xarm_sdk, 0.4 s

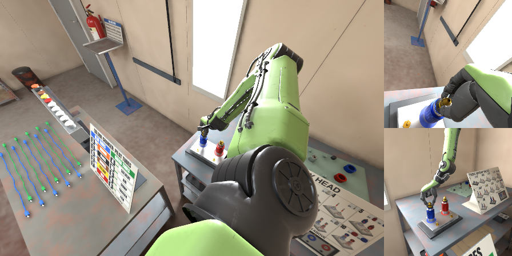R 363 -512 986, 3 5 -100, 76 -65 -1, 13, tips 15 30 124, 24 58 125, 6 59 126, -11 42 57. Base. Head -52 50. Camera 98 -62 1640, 39 -51 -77, -79 -61 0
arm.set_servo_cartesian([362.9, -511.6, 986.4, -179.6, -3.1, 49.4])
arm.set_gripper_position(114)
arm.move_thumb(14.8, 30.5, 124.1)
arm.move_index(23.8, 57.8, 125.5)
arm.move_middle(6.0, 58.9, 125.8)
arm.move_ring(-10.7, 42.2, 57.1)
base.move(0.0, 0.0, 0.0)
head.move(-52.1, 50.0)

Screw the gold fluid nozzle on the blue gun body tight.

arm.set_servo_cartesian([362.1, -511.3, 986.3, -179.4, -7.1, 42.4])
arm.set_gripper_position(71)
arm.move_thumb(15.0, 32.2, 123.9)
arm.move_index(23.8, 57.5, 125.1)
arm.move_middle(6.1, 58.5, 125.3)
arm.move_ring(-10.7, 43.2, 56.1)
base.move(0.1, 0.0, 0.0)
